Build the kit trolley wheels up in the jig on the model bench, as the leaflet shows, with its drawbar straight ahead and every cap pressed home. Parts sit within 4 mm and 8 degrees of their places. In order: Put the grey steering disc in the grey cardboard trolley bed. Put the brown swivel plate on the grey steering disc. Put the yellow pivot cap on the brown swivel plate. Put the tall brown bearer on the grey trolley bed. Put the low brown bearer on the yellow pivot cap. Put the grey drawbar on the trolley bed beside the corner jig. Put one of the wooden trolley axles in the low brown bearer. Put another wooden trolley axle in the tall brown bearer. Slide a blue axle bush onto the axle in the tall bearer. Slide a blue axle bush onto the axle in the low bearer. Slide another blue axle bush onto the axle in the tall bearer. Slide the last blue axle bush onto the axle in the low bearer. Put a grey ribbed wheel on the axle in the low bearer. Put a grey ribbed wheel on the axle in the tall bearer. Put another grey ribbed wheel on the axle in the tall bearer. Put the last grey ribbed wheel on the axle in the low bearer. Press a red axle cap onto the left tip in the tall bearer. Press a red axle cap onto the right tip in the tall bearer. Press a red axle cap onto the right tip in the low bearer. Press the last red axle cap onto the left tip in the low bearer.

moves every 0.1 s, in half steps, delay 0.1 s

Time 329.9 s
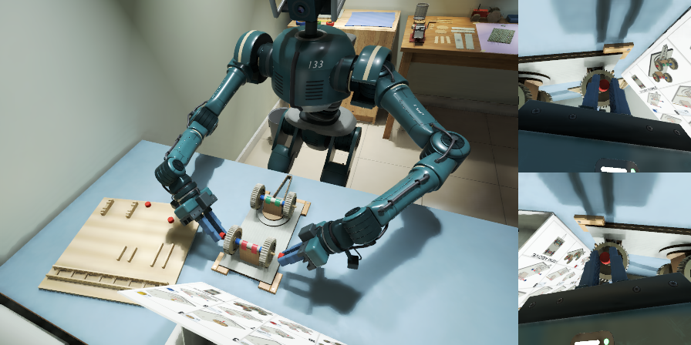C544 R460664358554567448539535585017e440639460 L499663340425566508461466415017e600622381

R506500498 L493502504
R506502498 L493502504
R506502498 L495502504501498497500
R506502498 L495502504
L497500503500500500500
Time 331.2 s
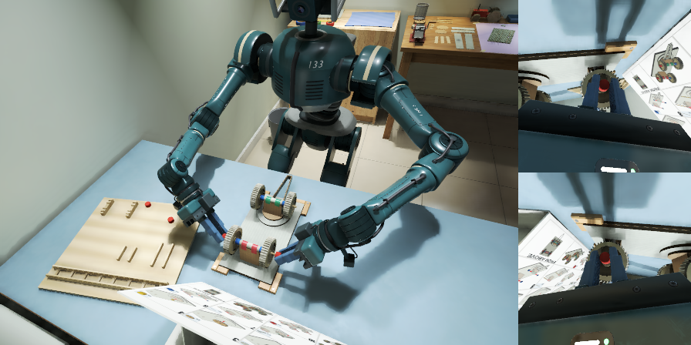C544 R462664357554566449539534586017e441639459 L497664341425566508461466414017e599623381

R504498499 L494500502
R505498496500498500500
R505500496 L496500501
hold
R502500499
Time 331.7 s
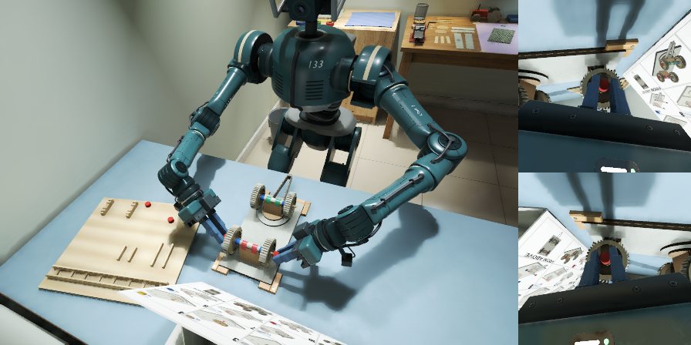C544 R463664356555566449539534586017e442639458 L496664342425566508461466414017e598623380

hold
hold
hold
hold
hold
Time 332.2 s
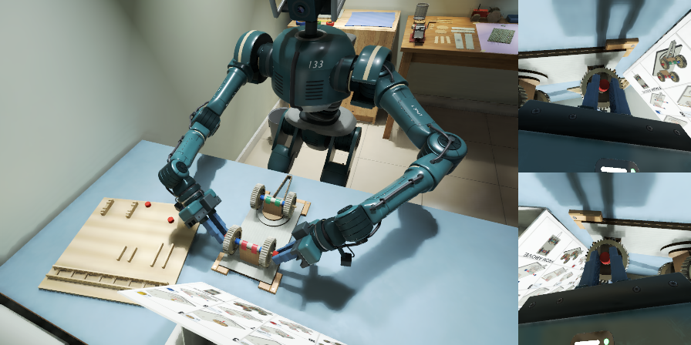C544 R463664356555566449539534586017e442639458 L496664342425566508461466414017e598623380

hold
L498502501
hold
L498500501
hold
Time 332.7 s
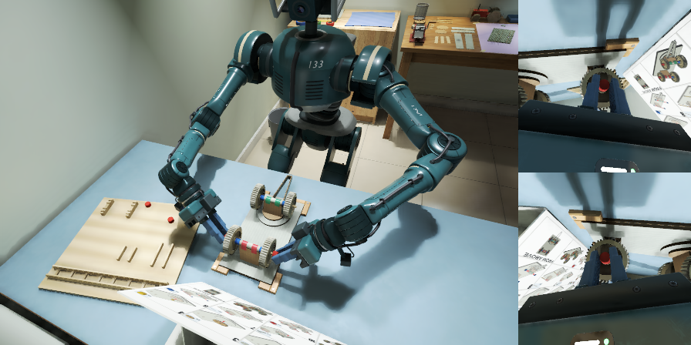C544 R463664356555566449539534586017e442639458 L495664342425566508461466414017e598623380

L498500501
hold
R502502499 L498502501
L498502501
hold
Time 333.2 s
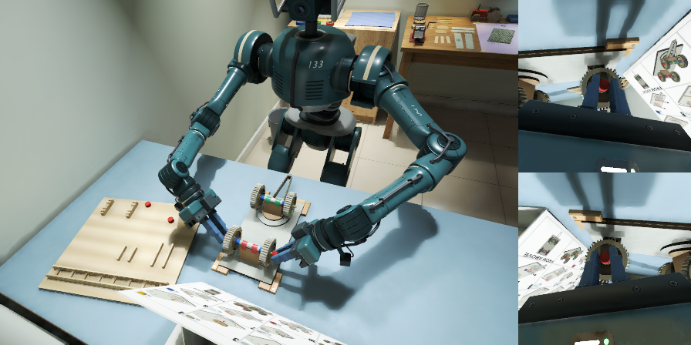C544 R463664356555566449539534586017e442639458 L495664342425566508461466414017e598623380

hold
hold
hold
hold
hold
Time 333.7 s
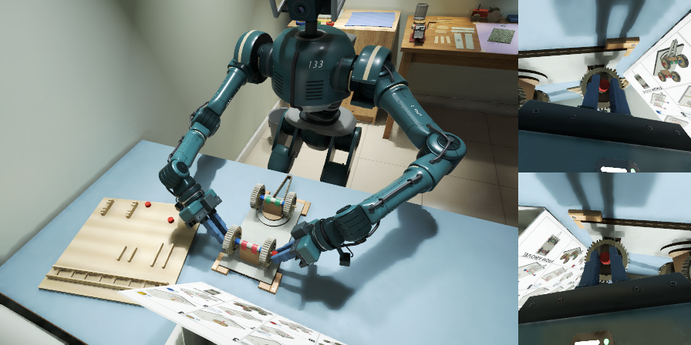C544 R463664356555566449539534586017e442639458 L495664342425566508461466414017e598623380

hold
hold
L498500501
R501500497
L499500503
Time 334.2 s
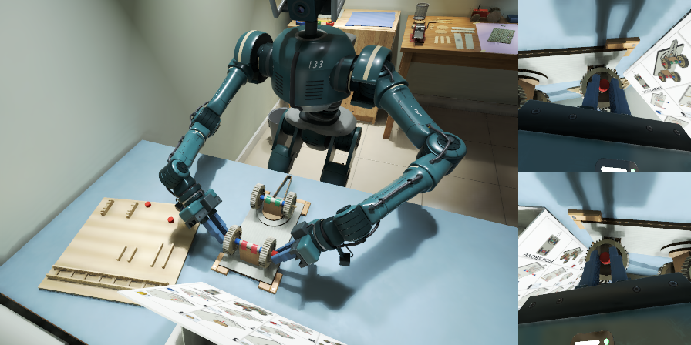C544 R463664356555566449539534586017e442639458 L495664342425566508461466414017e598623380

hold
R502502499 L498500501
hold
L496502501
R501500497 Le499494498
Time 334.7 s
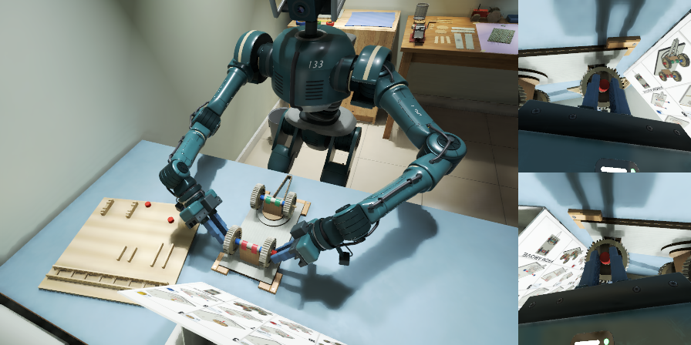C544 R464664356555566449539534586017e442639458 L495664342425566508461466414017e598623380

hold
hold
hold
hold
hold
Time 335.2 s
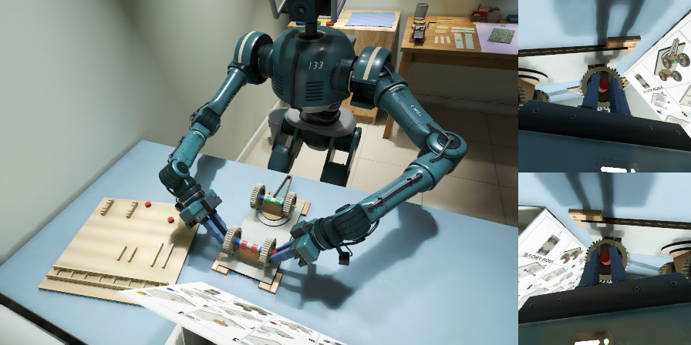C544 R463664356555567449539534586017e442639458 L495664342425566507461466414017e598622380

R504502499
L496502501
hold
R505502496 L494502502
hold
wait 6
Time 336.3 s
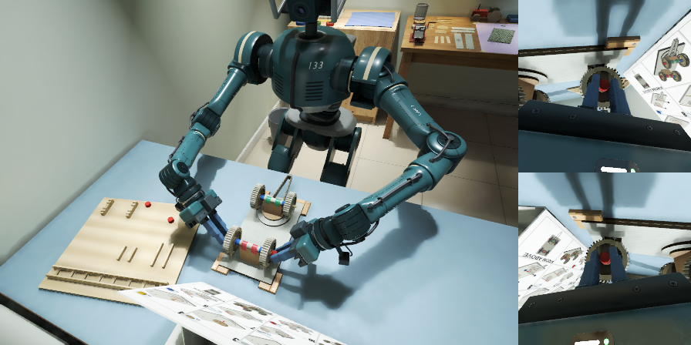C544 R463664356555567449539534586017e442639458 L495664342425566507461466414017e598622380

R504500499 L496502501
L498502501
R502500499
L500502500
R500500500
hold
hold
hold
hold
hold
hold
hold
hold
R498502501 L501500497
hold
hold
R496502501 L503502497
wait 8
R500500500500500500500 L500500500500500500500
hold
hold
hold
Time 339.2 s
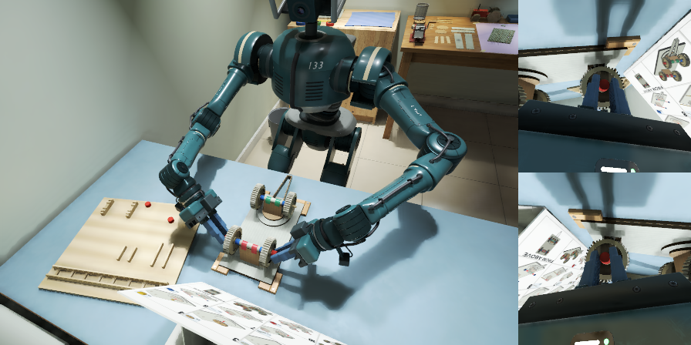C544 R463664356555566449539534586017e442639458 L495664342425566508461466414017e598622380

R500500500500500500514 L500500500500500500514
R500500500500500500513 L500500500500500500513
hold
hold
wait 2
R485492505 L512492492
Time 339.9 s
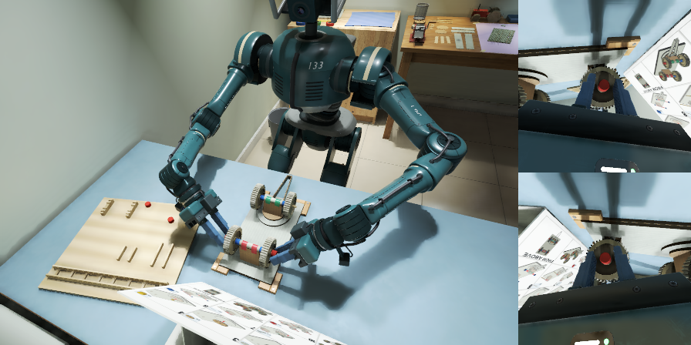C544 R463664356555566449539534586030e442639458 L495664342425566508461466414030e598622380

R468484512501500502500 L525484486499500498500
R457478524501498508500 L529474486495506497503
R459478534500494515503 L521468493492514494496
R459482543499490523500 L512466498491522490500
R460486546499486530495 L504466505487526487495
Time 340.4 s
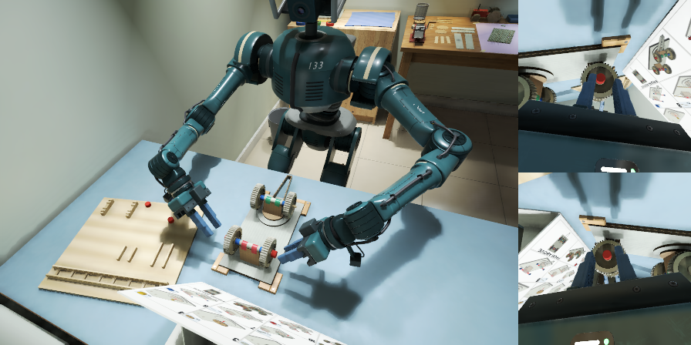C544 R454659363550572451532538587033e435638463 L500657340429569511452464420026e599619380

R459488549502486533500 L501466508485528486500
R458486547502486533500 L500466506485528486500
R458486547500486532500 L500468506487528485500
R458486547500486532500 L500470506487528485495
R458486547500488534500 L494476508486528488500e465470495
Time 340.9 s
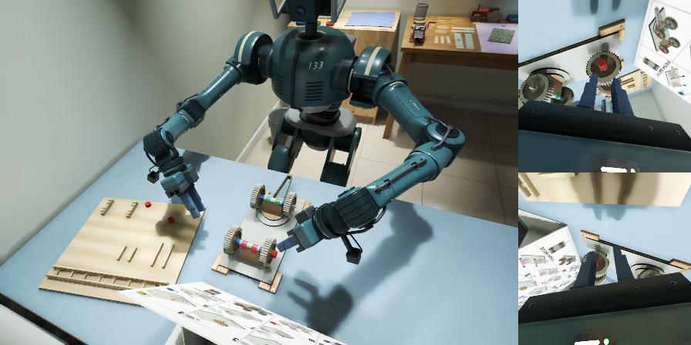C544 R443656376532584456508544590028e426635471 L501648342442580518429463440018e591613378

R458486545500488534500 L486484509486528488497
R453492543502486531503 L480494509485528486500
R445502539502486531500 L480502509485528486497
R438502537502486531496 L477498507485528486500
R438504537500486532500 L478498509487528485497
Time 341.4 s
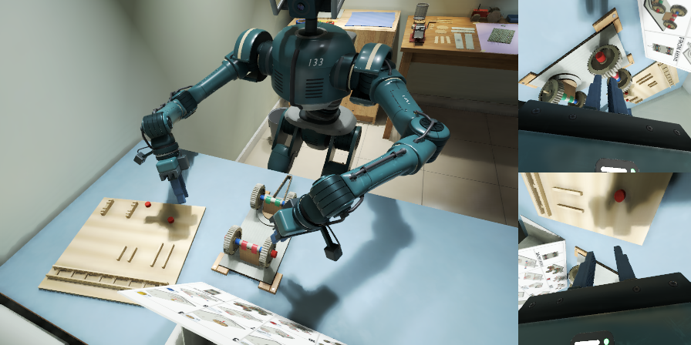C544 R429654387511591459484542589029e420630480 L496646344458588520412466466012e579607377

R438504535500488532500 L478498509487528485500
R438506535500488534500 L477500507486528488500
R440504534502486533500 L479500507486526488500
R439504532502486531500 L477498507486526488500
R437506533500488532500 L477498507485528486500
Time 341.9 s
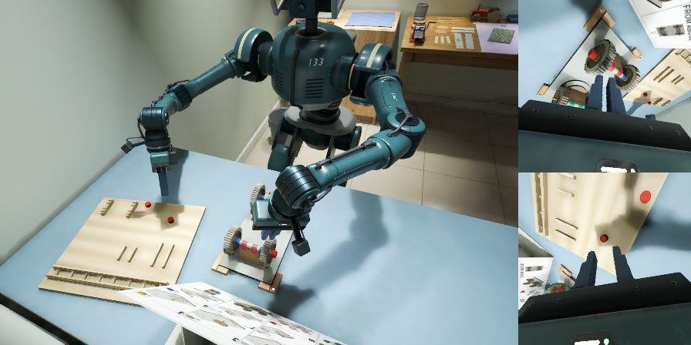C544 R413655396489591459462534586027e414628490 L490646346474595517404474493008e566604378

R438506535500488534500 L477498505485528486492
R438504535500486534500 L477500505485528486500
R438504535500486532500 L479506507485528486500
R436504535500488532500 L480512509486528488500
R437502533500488532500 L480514509486528488500
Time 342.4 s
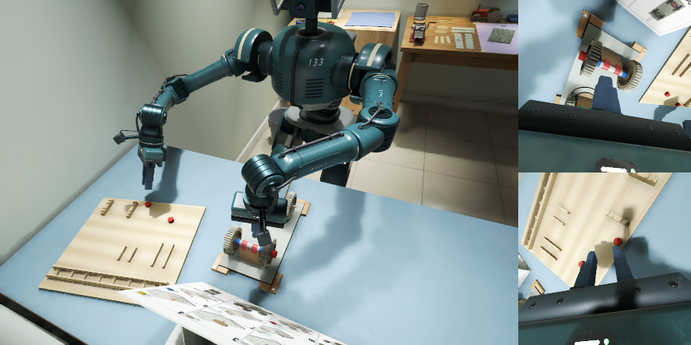C544 R396656405468584456444520580027e410628502 L484647348489599509403488521000e554601382

R439502532500486534500 L479518507485528486500
R439502532500488532500 L477520507487526487500
R447502530500490527500 L483532506491518490500
R455502525501490523500 L490540503494512496500
R470500518500492519500 L496540501
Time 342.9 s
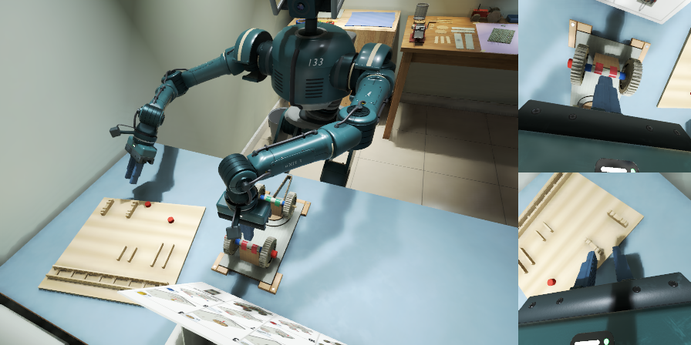C544 R382657412452574452432504573027e409627514 L479654349500600501409500541000e545603385

R478498511500496513500 L500532500
R489500506500498506500 L502518499
hold
L500500500499500498500
hold
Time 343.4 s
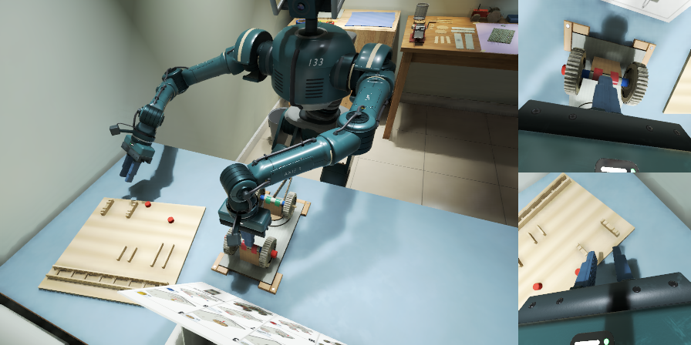C544 R379657414449570451430500572027e408626516 L480658349500600500409500541000e545605385

hold
hold
L500504500
L500510500
L500514500
L500512500
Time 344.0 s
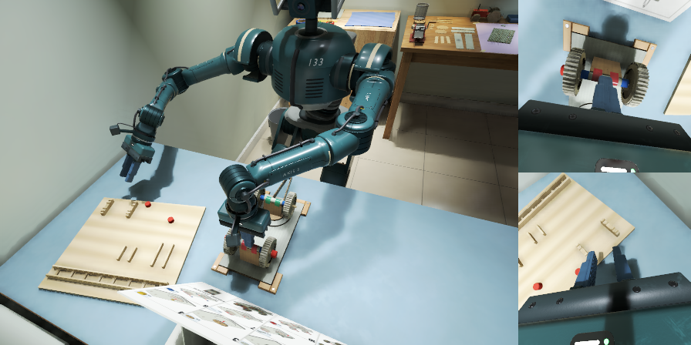C544 R379657414449570451430500572027e408626516 L479660349501600500409501541000e545606385

L500512500
L500514500
hold
L500516500500500500500
hold
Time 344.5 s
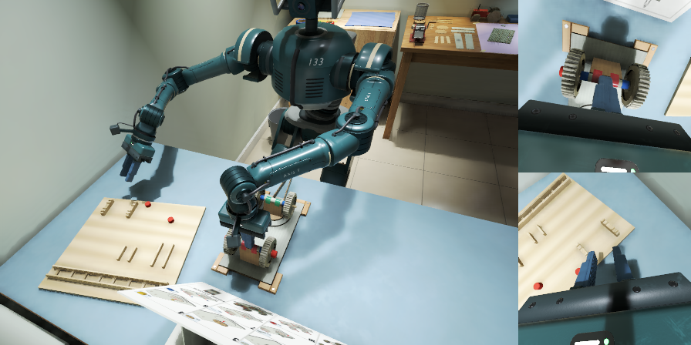C544 R379657414449570451430500572027e408626516 L479660349500600500409500541000e545607385

L500514500
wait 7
L500500500
L498482501
L494452502
L489432506500500500514
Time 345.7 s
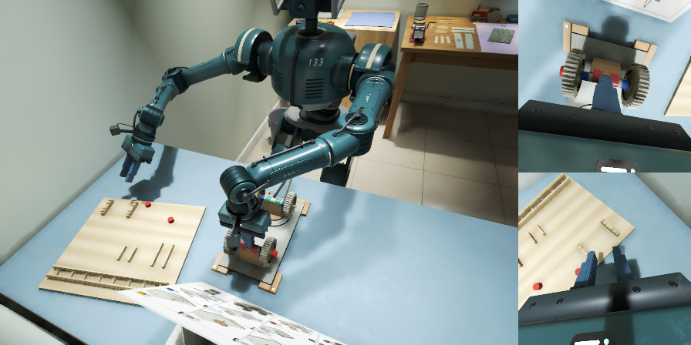C544 R379657414449571451430500572027e408626516 L479658349501600500409501541000e545605385

L478440511496506506506
L466462517490512509509
L459484524485516513500
L452496528484518516509
L453502530483518518500e515498493
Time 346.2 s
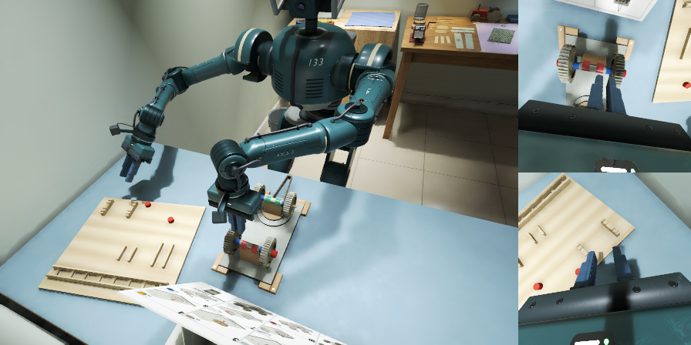C544 R379657414449570451430500572027e408626516 L471647354493599492413498549012e545601386

L453500530483520518505
L453500530483520518500
L451500530483520518503
L448506534483520518500
L442512535483520518500
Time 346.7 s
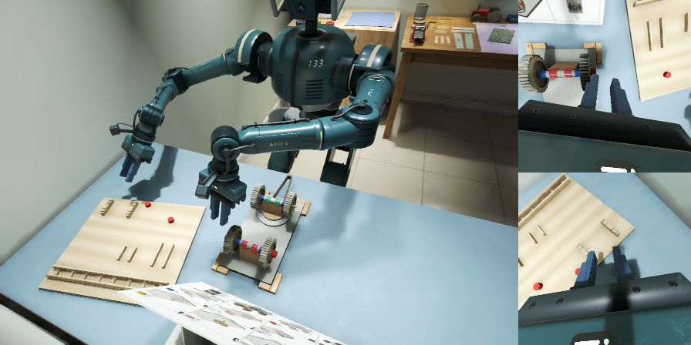C544 R379657414449570451430500572027e408627516 L459647362474594479424494565020e546601385

L433522540482520516500
L427530542482520516503
L422534544483520518500e464520518
L421534542483520518500
L423534542483520518500
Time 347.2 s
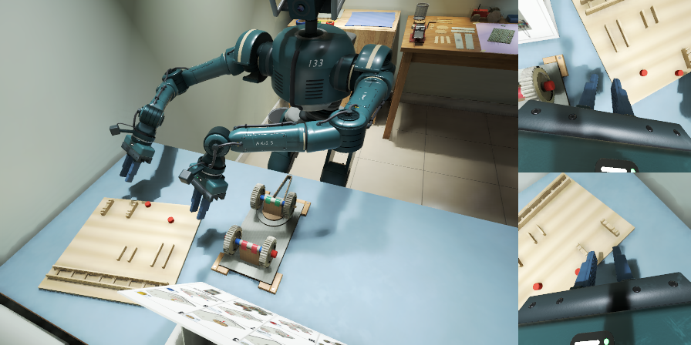C544 R379656414449570451430500572027e409625516 L440654372456585471438495578023e538606389

L423538542483520518504
L423534542483518518500
L429536540484518516500
L443544527489512512500
L459548511494506506500
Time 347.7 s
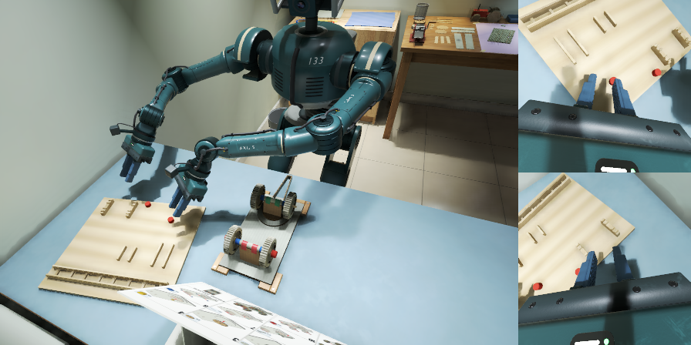C544 R379657414449570451430500572027e409626516 L420664383439573469453499588027e527615398

L476540504
L485528500
L494514500
hold
hold
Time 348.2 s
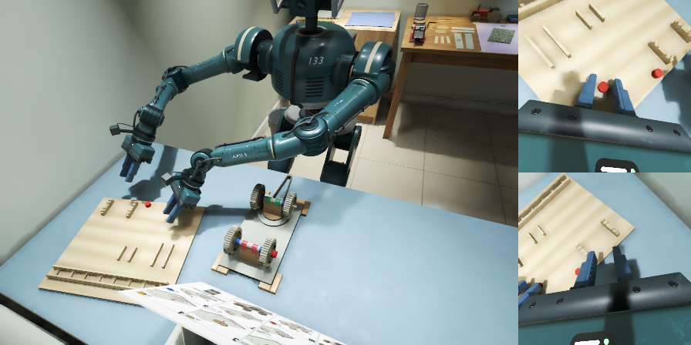C544 R379657414449570451430500572027e409626516 L415671384438571468454500589027e524619403

hold
L499502498
L499506498
L500510500
L501512502
L499512503
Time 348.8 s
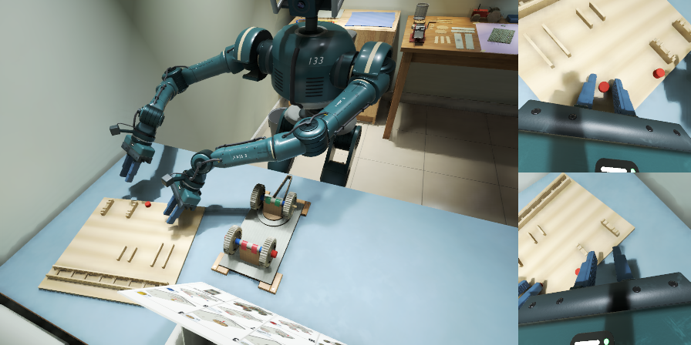C544 R379657414449570451430500572027e409626516 L415673384438571468454500589027e524620403

L498512501498500501500
hold
hold
hold
L500500500500500500473
hold
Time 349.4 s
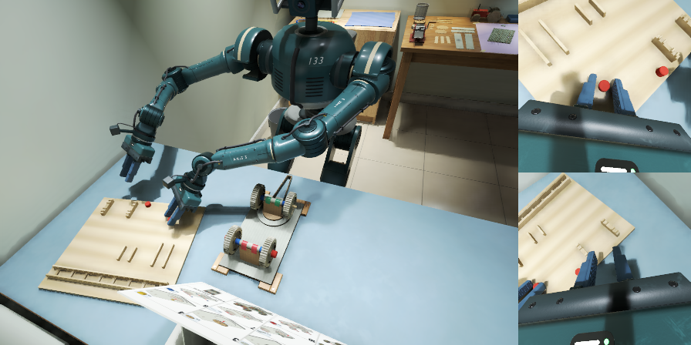C544 R379657414449570451430500572027e409626516 L415675384437571468454500589027e523621404

hold
hold
hold
hold
L502482499
L504464499503498501500
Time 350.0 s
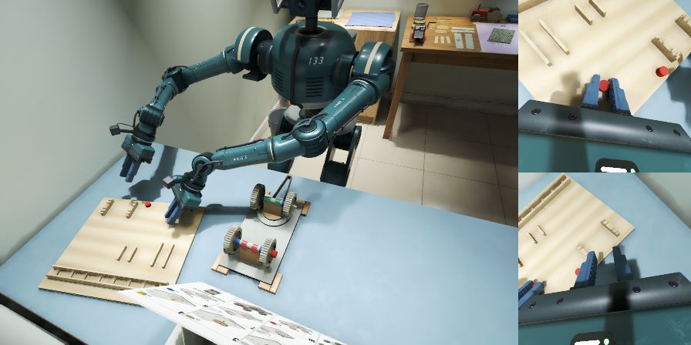C544 R379657414449570451430500572027e409626516 L415674384437571468454500589017e523621403

L512448498504494501500
L523442499511490501500
L541446495517486501500
L554452493523480501500
L563458492527476500500
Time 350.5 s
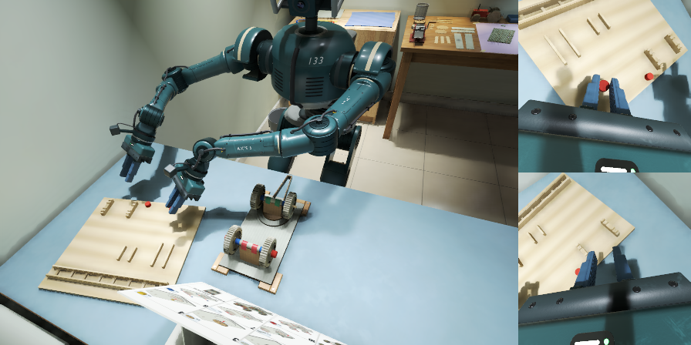C544 R379657414449570451430500572027e409626516 L423660383440574469445490583017e531614395

L563456492527476500500
L563458492527476500500
L561456493527476500500e547476470
Re500500500 L561456493527476500500
L561458495527476500500e548480474
